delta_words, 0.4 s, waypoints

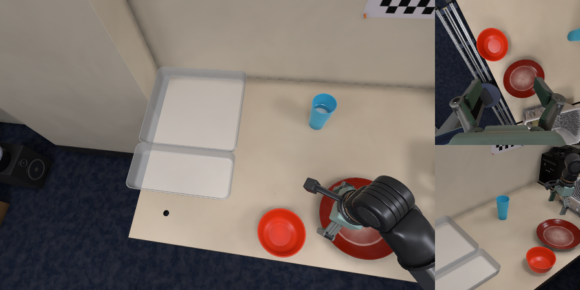R 192 742 144, -13 98 14, 47 -6 88, 96. Base. Camera 1069, -10 91 41, 99 11 0

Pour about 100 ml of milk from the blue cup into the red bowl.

R right 40 down 37 away 87 tipaway 5 cw 4 tipleft 8 B500500500
